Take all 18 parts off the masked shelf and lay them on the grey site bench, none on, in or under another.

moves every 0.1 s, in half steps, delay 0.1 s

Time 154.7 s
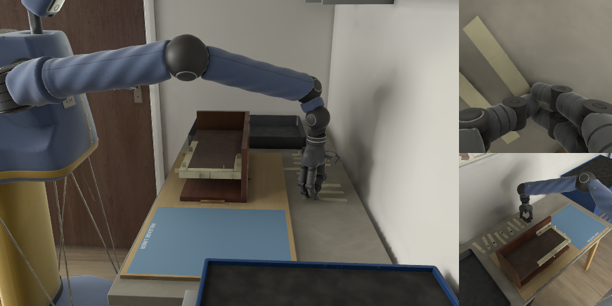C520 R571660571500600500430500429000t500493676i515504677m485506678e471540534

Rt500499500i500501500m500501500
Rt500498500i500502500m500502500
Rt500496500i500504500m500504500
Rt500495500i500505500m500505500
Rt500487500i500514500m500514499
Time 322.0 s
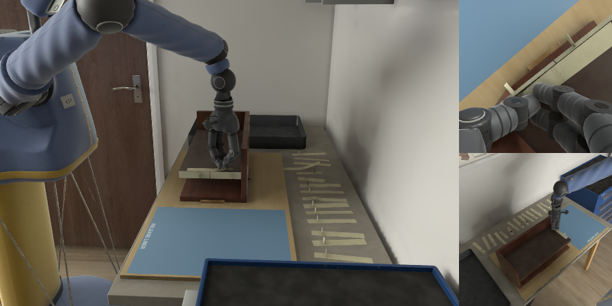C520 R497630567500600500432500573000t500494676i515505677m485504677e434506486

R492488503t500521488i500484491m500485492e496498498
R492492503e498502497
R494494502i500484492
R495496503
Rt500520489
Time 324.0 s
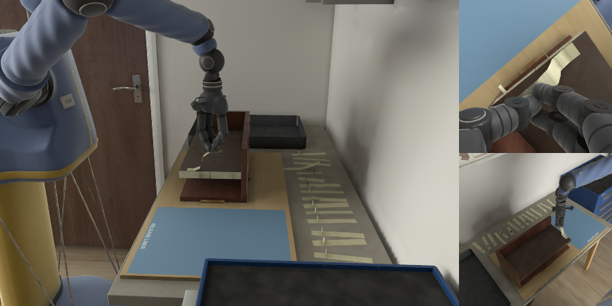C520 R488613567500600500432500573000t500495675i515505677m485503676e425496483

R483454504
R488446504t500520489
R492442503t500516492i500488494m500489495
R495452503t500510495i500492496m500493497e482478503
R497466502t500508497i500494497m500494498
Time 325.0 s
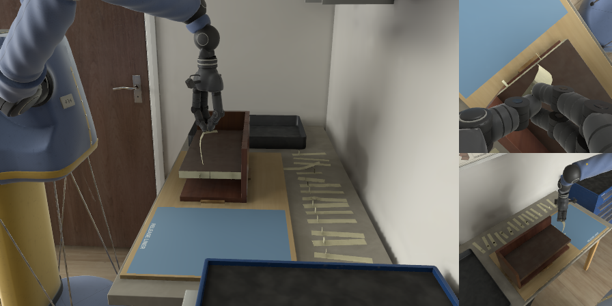C520 R485599567500600500432500573000t500495676i515505677m485505677e419489483

R509492499t500506497i500494497m500495498
R520488493t500505498i500495498
R541482481500502497500t500504498i500496498m500496499
R559476469
R571476451501504494500m500497499e498502494
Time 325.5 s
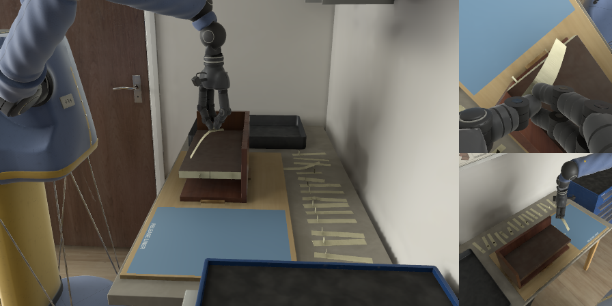C520 R492596564501600500432500574000t500495676i515506677m485505678e419489484

R576480437501506492500m500496498e494506487
R575488426500506490500t500505498e492514479
R570494419499504488500t500506497i500495498m500495498e492520474
R570500415501504487500t500507497e491524470
R564506414502506489500i500494497m500494497e492528467
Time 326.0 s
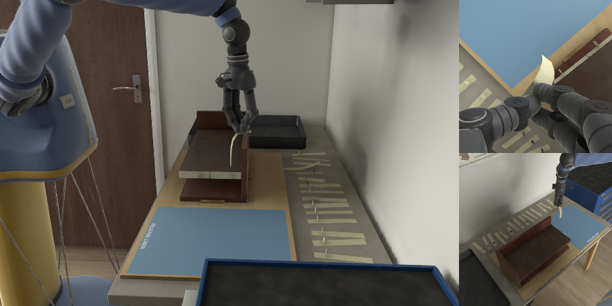C520 R512593545507600502435503576000t500495676i515506677m485505678e418491481

R563510412502506489500t500508496i500493497e494532467
R562514410501506487500e495532469
R559520410501506487500e497534471
R558522411501506487500t500507497i500494497e498536472
R556526412502504489500e501540473
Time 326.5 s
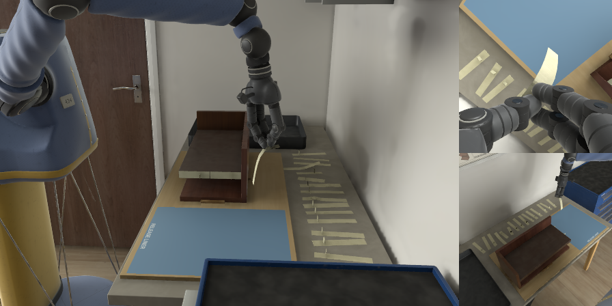C520 R531599518517598504440507580000t500495676i515505677m485505677e416500472

R559530413502504489500e507556468
R558534411501506487500e511570463
R554540413501506487500
R553544419502506489500e512568472
R554548423502506489500e516574474
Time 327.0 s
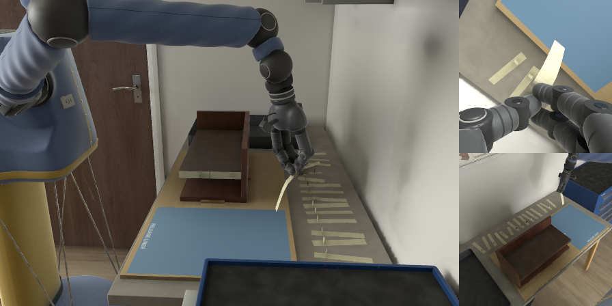C520 R547609494525597506444510583000t500495676i515505677m485505677e418514464

R555558428502506489500
R552564435502504489500
R547568448501504492500
R545570459
R542568476499502496500
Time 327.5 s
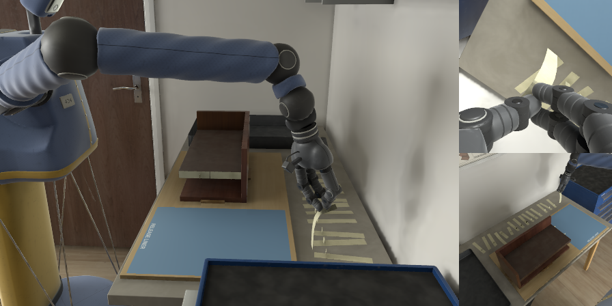C520 R559625479531595507448511585000t500495676i515505677m485505677e423526462

R541564486
R540560491499500498500
R541558496498500501500e557540543
R544556496500500503500e561540553
R545552498500500503500e565556555
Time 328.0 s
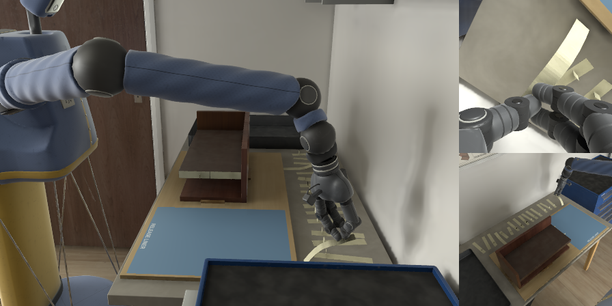C520 R572644474530595507448510585000t500495676i515505677m485505677e437538472

R541548496500500503500e560570551
R537548496e555564552
R530540498498500501500t500506497i500495498m500495498
R526532499498500501500t500505498i500495498m500496499
R522524500t500502499i500498499m500498499
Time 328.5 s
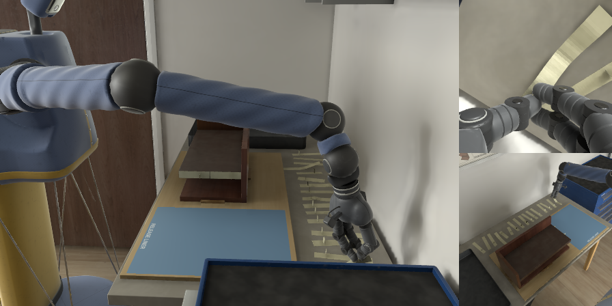C520 R581656473527596507447509585000t500495676i515506677m485505677e448549482

R516520499500502500500
R509510499
R504506502i500497499
hold
Rt500504498i500495498m500497499
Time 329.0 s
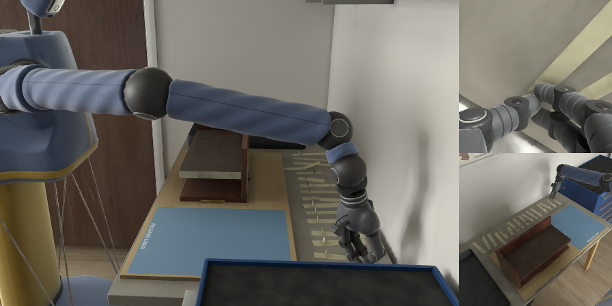C520 R585660472526596507448508585000t500495676i515507678m485505677e454555489

Rt500503499i500497499
R497496502
Rt500502499m500498499
Rt500501500i500499500m500499500
Rt500499500i500501500m500501500
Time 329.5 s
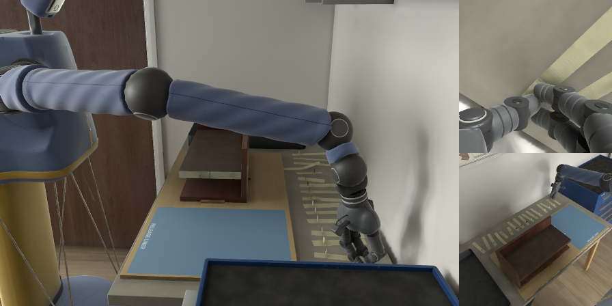C520 R585660472527596507448508585000t500494676i515507678m485505678e454555490

Rt500498500i500502500m500502500
Rt500496500i500504500m500504500
Rt500495500i500504500m500505500
Rt500487500i500513499m500513500
Rt500484500i500514500m500515500
